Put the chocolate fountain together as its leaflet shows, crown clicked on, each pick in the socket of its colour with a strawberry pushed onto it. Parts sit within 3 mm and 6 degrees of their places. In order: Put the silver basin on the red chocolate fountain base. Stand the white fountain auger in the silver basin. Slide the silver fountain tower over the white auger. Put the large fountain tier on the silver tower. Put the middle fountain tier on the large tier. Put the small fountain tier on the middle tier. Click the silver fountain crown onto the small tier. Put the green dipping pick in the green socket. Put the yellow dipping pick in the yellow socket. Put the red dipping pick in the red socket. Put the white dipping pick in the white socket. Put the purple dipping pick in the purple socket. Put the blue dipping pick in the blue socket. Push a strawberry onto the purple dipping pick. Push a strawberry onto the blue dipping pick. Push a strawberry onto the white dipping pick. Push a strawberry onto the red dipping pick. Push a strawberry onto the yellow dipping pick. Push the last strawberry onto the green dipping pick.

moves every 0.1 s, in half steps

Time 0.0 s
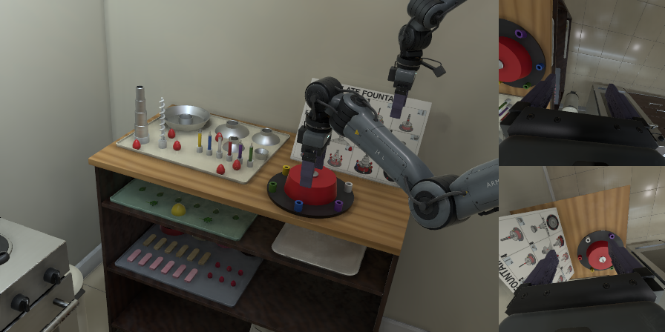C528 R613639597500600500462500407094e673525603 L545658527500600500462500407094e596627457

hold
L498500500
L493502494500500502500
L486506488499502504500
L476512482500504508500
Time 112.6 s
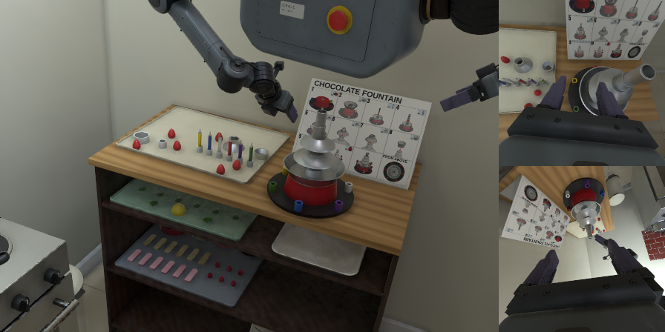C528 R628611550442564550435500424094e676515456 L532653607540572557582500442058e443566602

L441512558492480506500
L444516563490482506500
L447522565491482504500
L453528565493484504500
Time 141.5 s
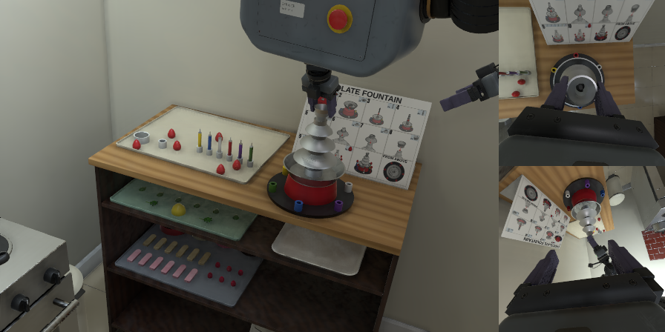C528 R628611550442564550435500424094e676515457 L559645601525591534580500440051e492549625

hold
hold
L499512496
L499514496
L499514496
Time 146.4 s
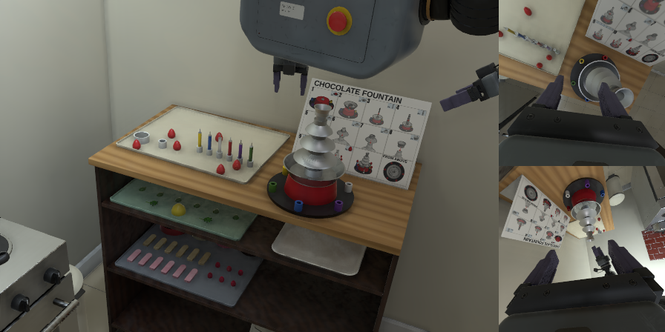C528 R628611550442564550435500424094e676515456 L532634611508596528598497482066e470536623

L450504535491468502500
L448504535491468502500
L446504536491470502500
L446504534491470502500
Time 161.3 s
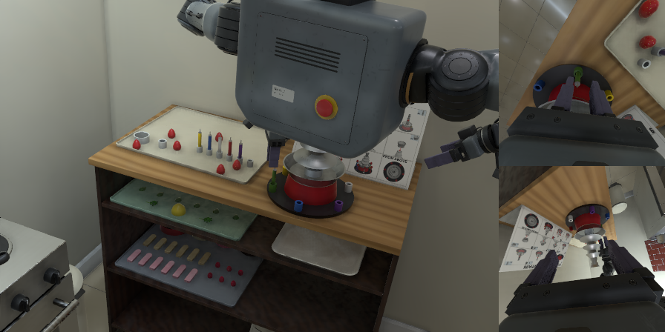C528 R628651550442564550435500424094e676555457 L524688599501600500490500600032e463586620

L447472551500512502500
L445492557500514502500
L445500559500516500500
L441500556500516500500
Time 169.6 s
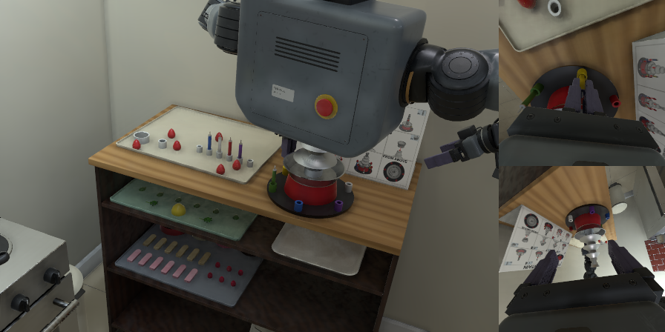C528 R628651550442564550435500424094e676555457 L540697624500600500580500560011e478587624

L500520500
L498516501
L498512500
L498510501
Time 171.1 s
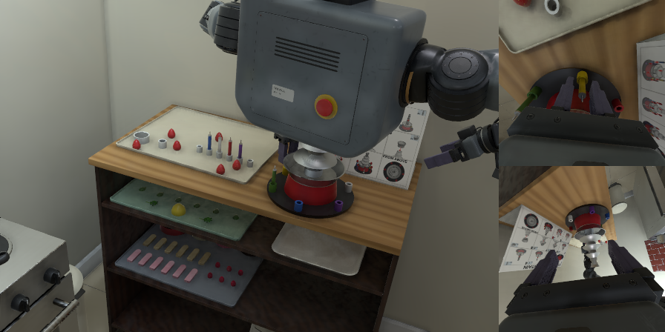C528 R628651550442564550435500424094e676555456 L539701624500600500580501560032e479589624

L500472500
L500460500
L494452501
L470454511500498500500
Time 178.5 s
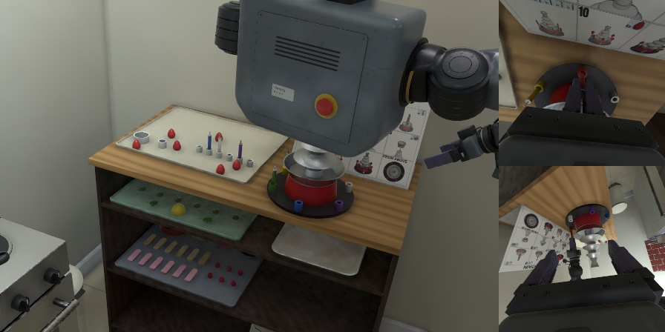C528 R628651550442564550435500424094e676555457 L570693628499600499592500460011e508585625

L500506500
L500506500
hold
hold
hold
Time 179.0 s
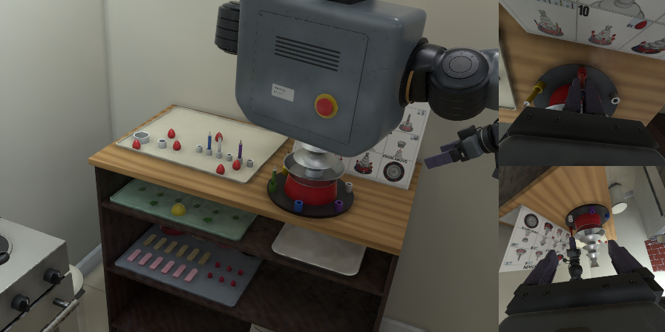C528 R628651550442564550435500424094e676555457 L570694628500600499592500460011e508586624

L500510502
L500518502
L500522502
L500522502
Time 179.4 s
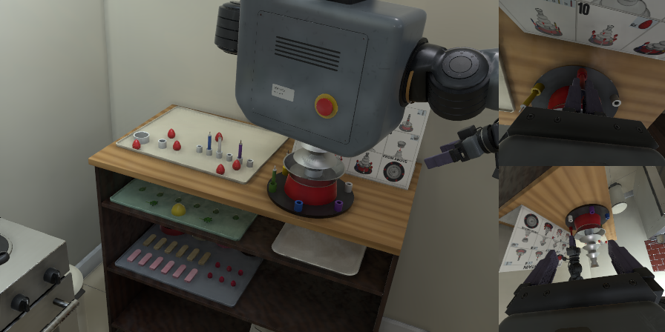C528 R628651550442564550435500424094e676555457 L570697628500600499592500460011e509588624

L500518502
L500512502
L500508502
L500506502
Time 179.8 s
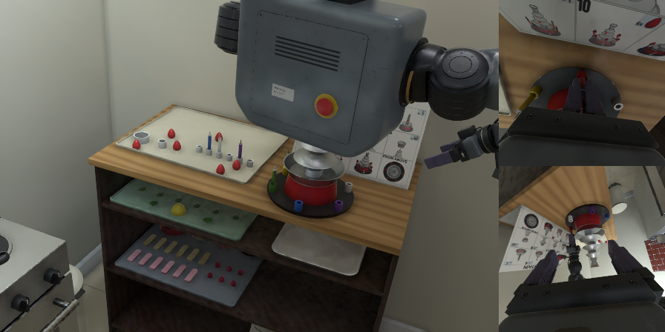C528 R628651550442564550435500424094e676555457 L571700628500600499592500460011e510589623

hold
hold
L498504501502500500521
L498502501e504494501
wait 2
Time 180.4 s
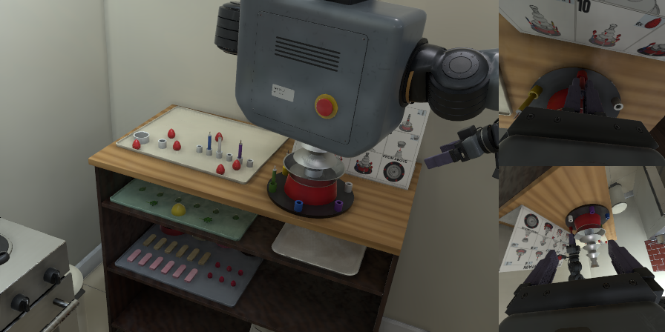C528 R628651550442564550435500424094e676555457 L570700628499600499592500460019e510589624

hold
hold
hold
hold
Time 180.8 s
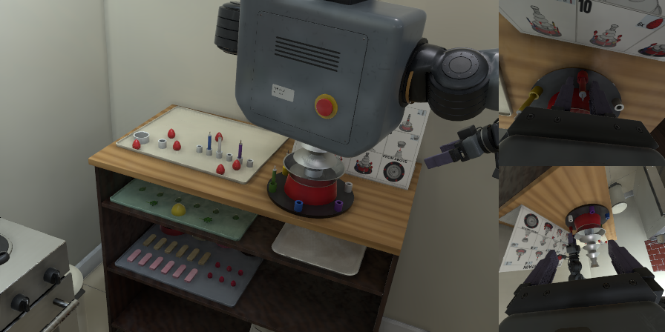C528 R628651550442564550435500424094e676555457 L570700628499600500592500460032e510589624

L500488500
L500474502
L499458504
L493450502500502498500
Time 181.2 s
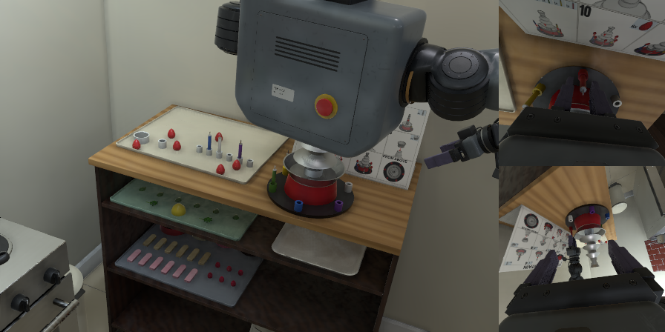C528 R628651550442564550435500424094e676555457 L570696629499600500591500460032e509586624

L474454514500506498500
L448464527500508500500
L432478535500510500500
L425488537500512500500
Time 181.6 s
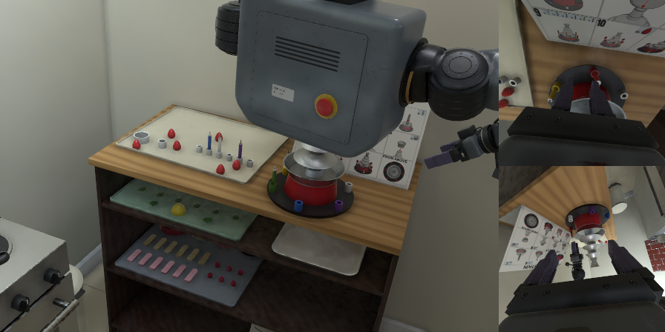C528 R628651550442564550435500424094e676555457 L560687634501600500589500454032e497580626

L424492535500512500500
L424492533500512500500e435480497
L419496528500516502500
L416502523500522502500
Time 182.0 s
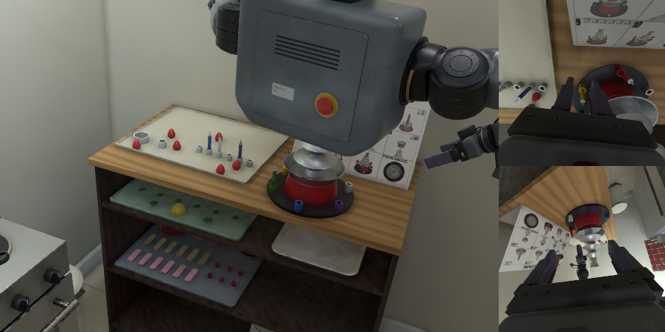C528 R628650550442564550435501424094e676555457 L543685641500600500584500445032e483576626

L416506515500526500500
L416506508500526500500
L416506506500528500500
L414508508500528500500e426506474
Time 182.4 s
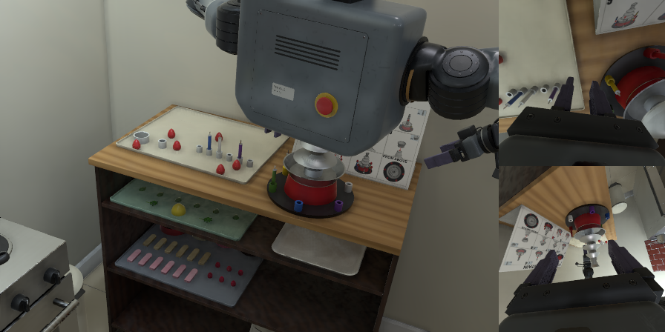C528 R628651550442564550435500424094e676555457 L524686644500600500571500429032e467575622

L413504510500528500500e425508470
L411500509500528500500e431500469
L411500509500528500500
L414504508500528500500
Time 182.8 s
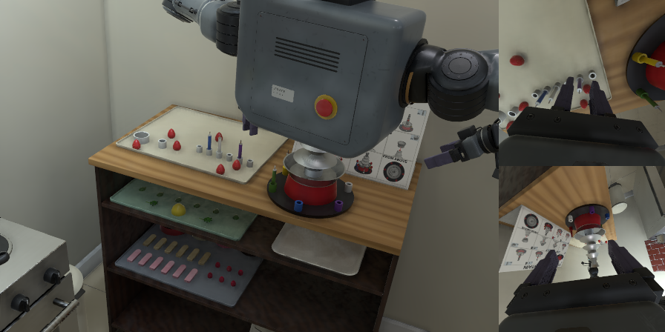C528 R628651550442564550435500424094e676555456 L505687646501600500554500416032e452576615

L412506505500528500500e442508461
L414506506500528500500
L422522506500524502500
L441538506500520500500
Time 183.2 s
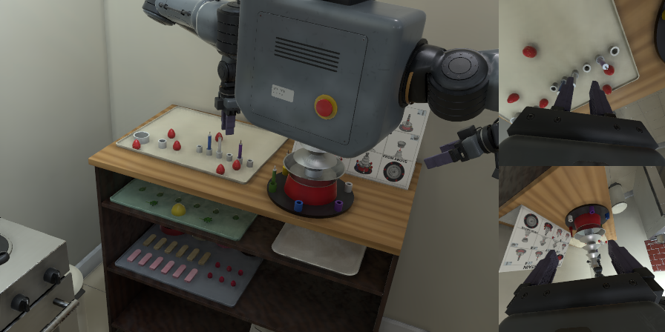C528 R628651550442564550435500424094e676555456 L486689647500600500536500407032e441577608

L468550503500512500500
L489552502
L501542502e516520510
L501528502
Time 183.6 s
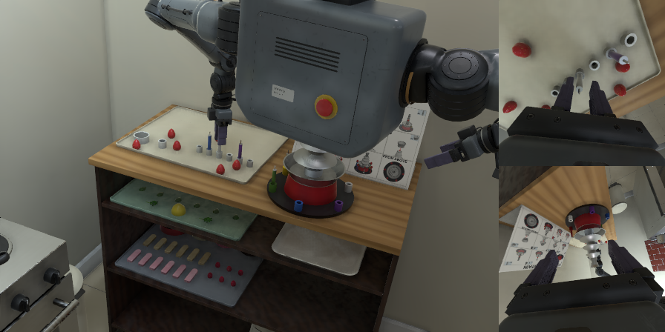C528 R628651550442564550435500424094e676555457 L482699648500600500530500405032e443581609

L498514501
L501504502
hold
hold
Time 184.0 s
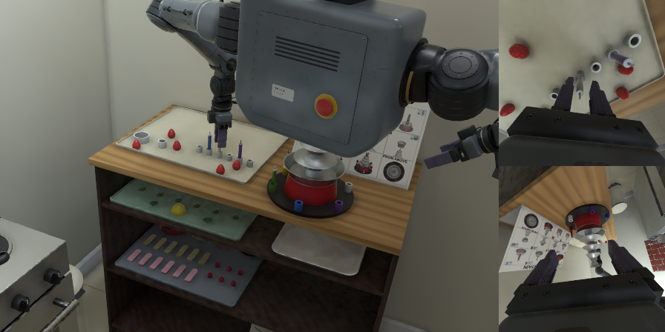C528 R628651550442564550435500424094e676555457 L483702648500600500531500405032e444582610

L498500501500500500468
L495500503
hold
hold
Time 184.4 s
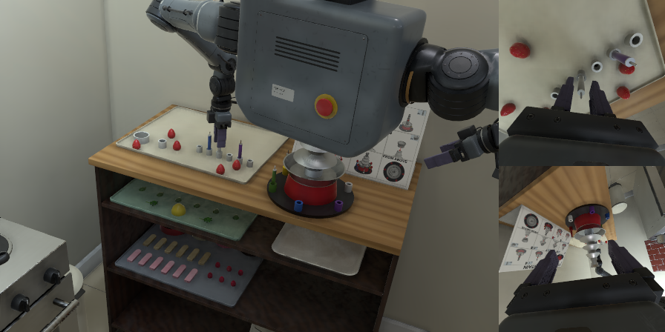C528 R628651550442564550435500424094e676555457 L482702648500600500531500405032e444582610

L500500500
hold
hold
hold
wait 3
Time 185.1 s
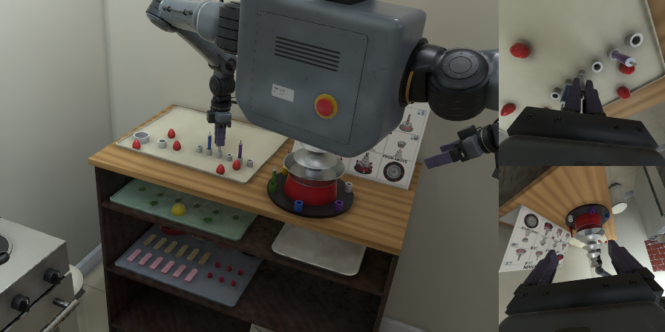C528 R628651550442564550435500424094e676555457 L482702649500600500531500405011e444582610

L500488500
L500472500
L501458502
L504448507500500500500
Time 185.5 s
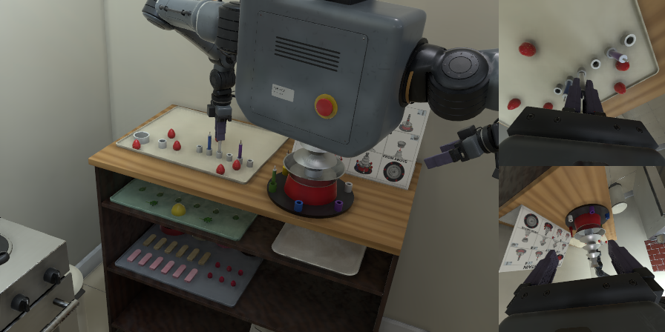C528 R628651550442564550435500424094e676555457 L482696649500600500531500405011e441580608

L513436515
L522428522
L540432522
L556444516
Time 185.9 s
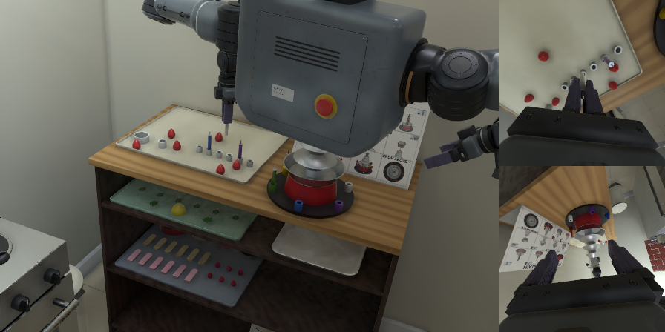C528 R628651550442564550435500424094e676555457 L489680653500600500531500405011e441577608

L573468503
L582488491
L586496484e548494532
L587494482
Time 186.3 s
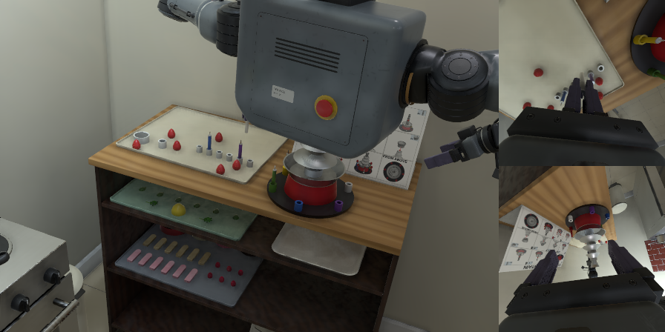C528 R628651550442564550435500424094e676556456 L507677651500600500531500405011e450576614

L587492482
L587494480
L587494480
L587494480
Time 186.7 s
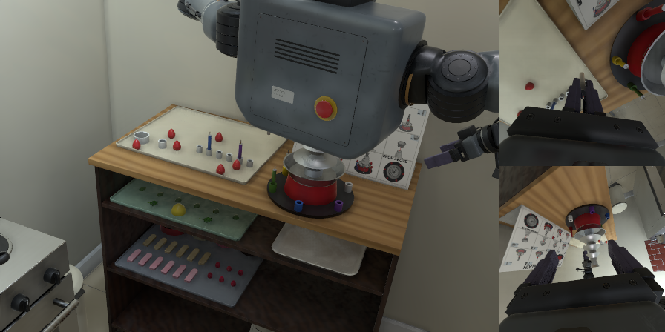C528 R628651550442564550435500424094e676556456 L526675647500600500531500405011e463576621

L587492482
L587492482
L585496479e574496518
L586500476500502500500
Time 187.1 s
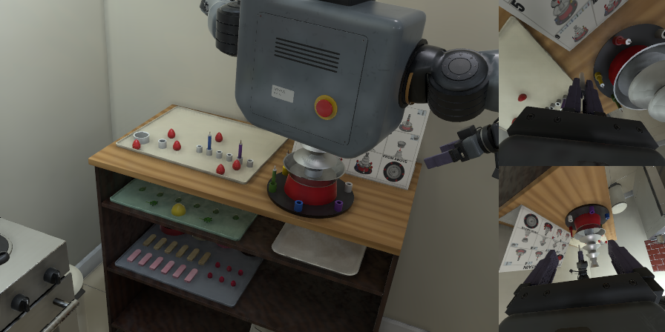C528 R628651550442564550435500424094e676556456 L545674642500600500531500405011e478576625

L588500478
L588500478500504500500
L586496478
L580494476
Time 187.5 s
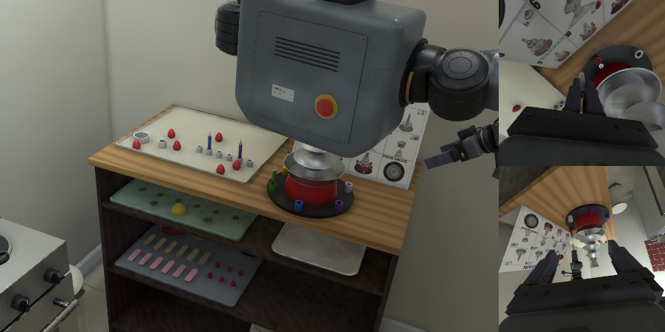C528 R628651550442564550435500424094e676555457 L562674638500600500529500404011e496577627

L575500469500504498500
L573506460500506500500
L568512447500508500500
L565514437500510500500
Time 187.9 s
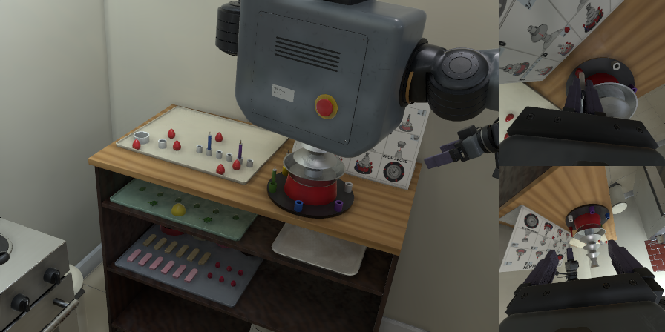C528 R628651550442564550435500424094e676555457 L580675627500600500524500403011e511579625

L558518432500510500500
L552524430500510500500
L536530428500512498500e547514485
L519534430500512498500e532516487
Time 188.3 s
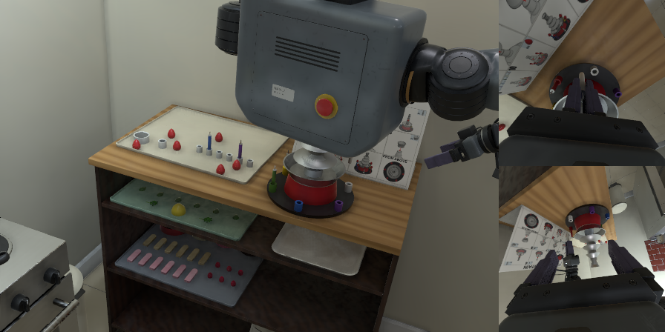C528 R628651550442564550435500424094e676555457 L590681611500600501515501401011e523582621

L505536444500510500500
L497538460500506500500
L495536478
L497530489
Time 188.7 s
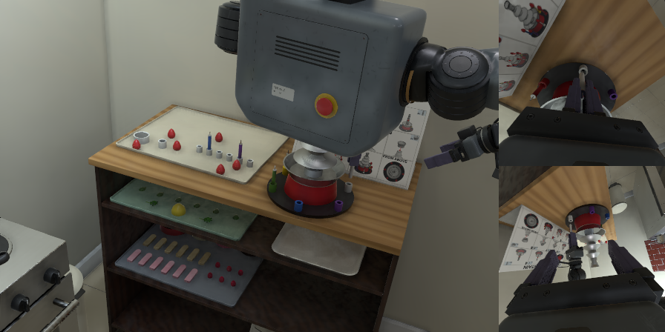C528 R628651550442564550435500424094e676555457 L589689604500600501512501401011e525587619

L499516496
hold
hold
L500502500
L498508500
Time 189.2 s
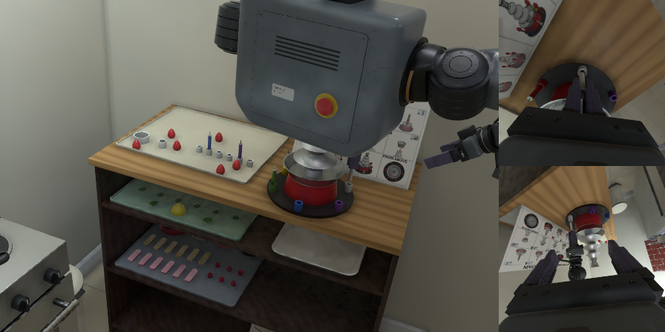C528 R628651550442564550435500424094e676555457 L589691603500600501512501401011e526589619

L499512498
L500512498
L502510499
L500510500
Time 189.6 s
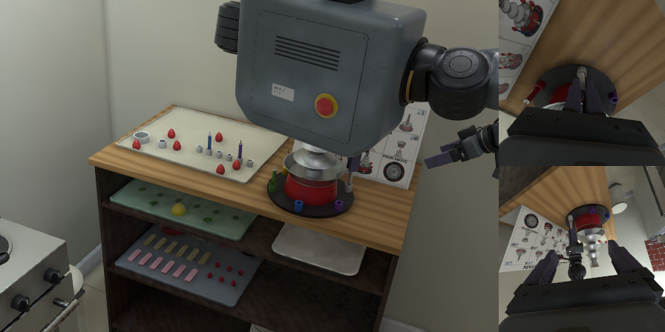C528 R628651550442564550435500424094e676555457 L589693603500600501512501401011e526590618

L500510500
L500508500
L500504500
hold
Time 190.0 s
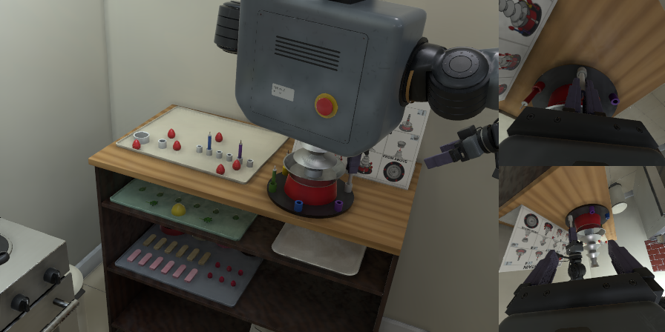C528 R628651550442564550435500424094e676555457 L589695603500600501512501401011e526591618

hold
L500508500
L500516500
L500520498
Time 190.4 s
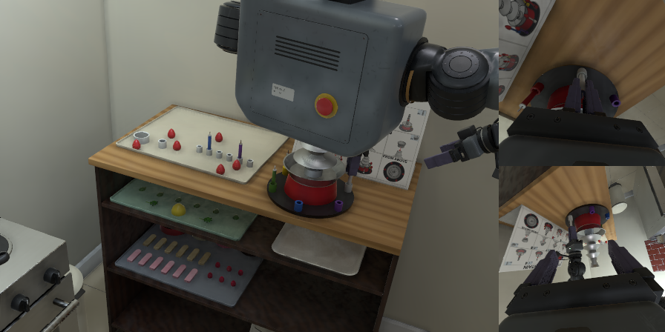C528 R628651550442564550435500424094e676555457 L589697603500600500512500401011e526592618

L500520500500502500500
L500516500
L502512500
L502508500
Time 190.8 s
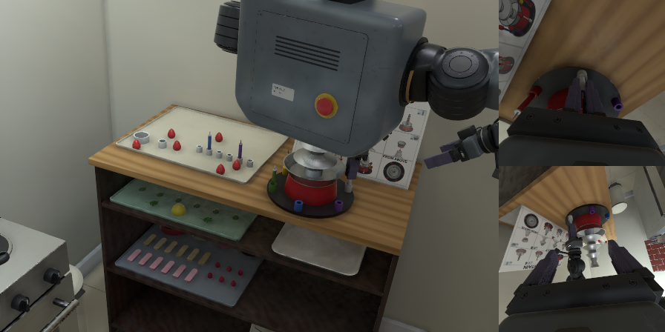C528 R628651550442564550435500424094e676555457 L589700603500600500511500401011e527594617

hold
L502506500
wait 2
L500502500500500500521
L502500500
hold
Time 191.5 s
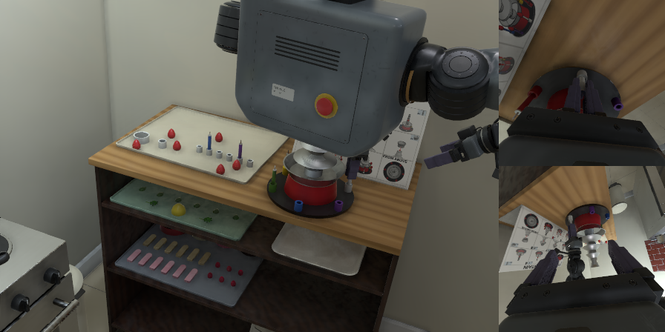C528 R628651550442564550435500424094e676555457 L589700603499600500511500401019e528594617

hold
L500500500
hold
hold
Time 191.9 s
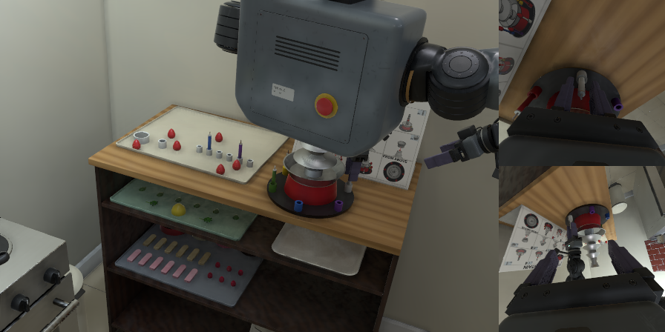C528 R628651550442564550435500424094e676555457 L589700603500600500511500401032e528594617

L500486498
L502472499500498498500
L501460502
L498452510
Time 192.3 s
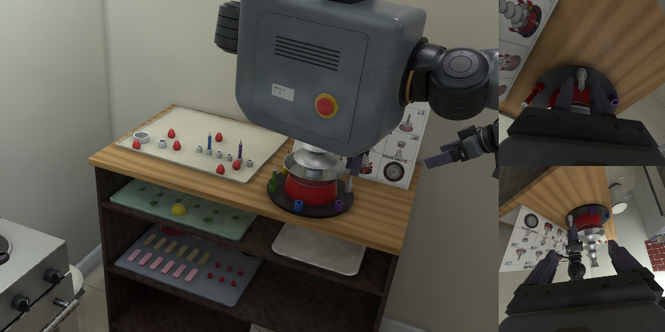C528 R628651550442564550435500424094e676555457 L590693603501600501512500401032e526591618

L503452532500498500500
L503458556
L492472574500496500500
L476484583
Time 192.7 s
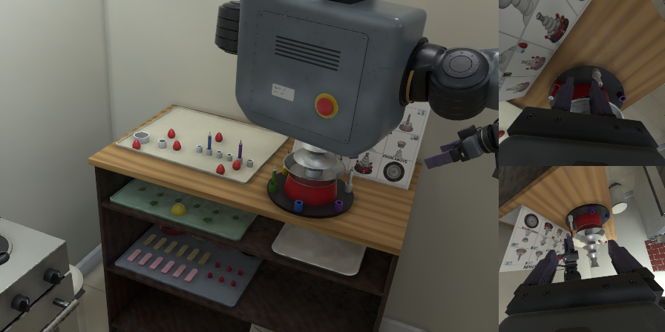C528 R628651550442564550435500424094e676555457 L589686614501600501514501401032e523585620

L458492578500496500500
L446498569500496500500
L440500562500496500500
L436498559
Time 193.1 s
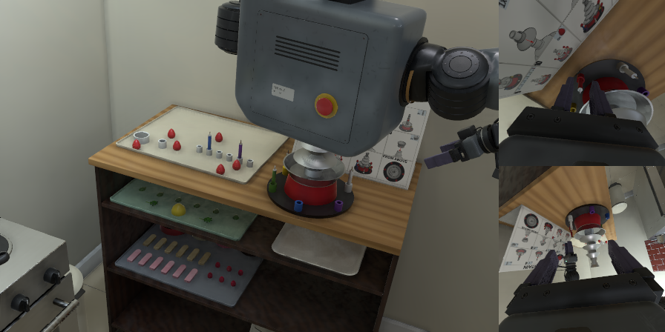C528 R628651550442564550435500424094e676555457 L577685631501600500517500401032e512583624

L429498549
L421498538
L417496529500502500500
L417496527e431482506
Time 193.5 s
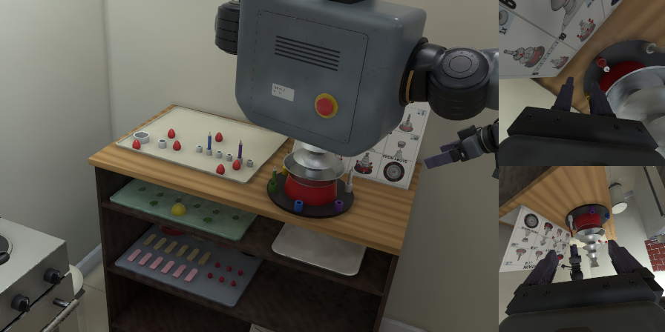C528 R628651550442564550435500424094e676555457 L559684640501600501516500401032e497581626

Re499502498 L419500528500504502500
L418502525
L418504517500508500500
L412508505500512500500
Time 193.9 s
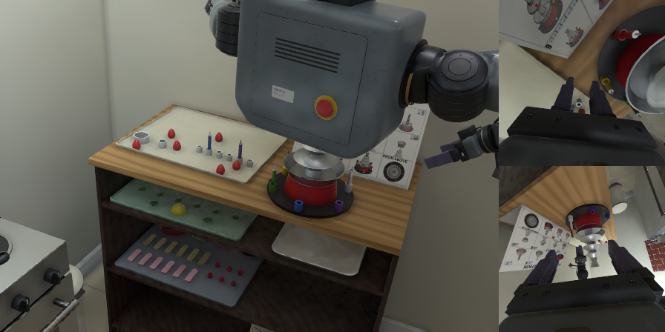C528 R628651550442564550435500424094e676555456 L541685644500600501511500401032e482578626

L410508497500516500500
L412508491500518500500
L414506489500518500500
L414506491500518500500
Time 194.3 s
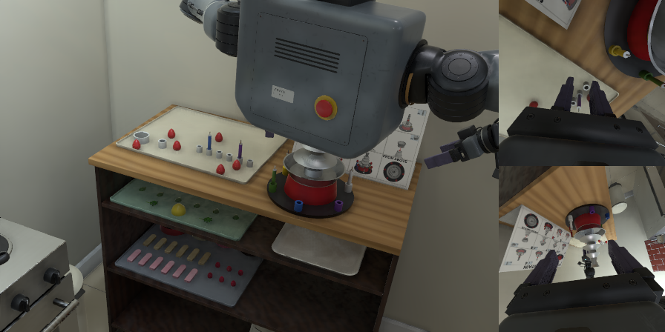C528 R628651550442564550435500424094e676555456 L522686643501600501497501400032e465578621

L411506493500518500500
L413510493500516500500
L423524494500516500500
L437540495500514502500
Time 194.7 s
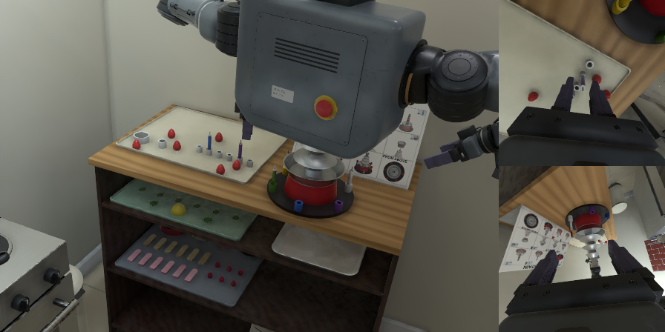C528 R628651550442564550435500424094e676555456 L505689641501600501486501401032e450578614

L464550497
L486554499500502500500
L498544500
L500530500
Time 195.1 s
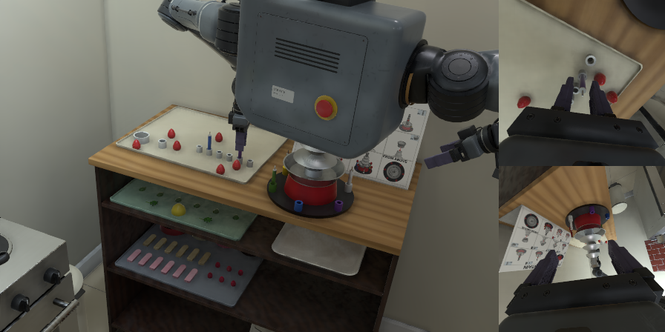C528 R628651550442564550435500424094e676555456 L500700641500600500483500402032e451582614

L500516502
hold
hold
hold
L500500498500500500468
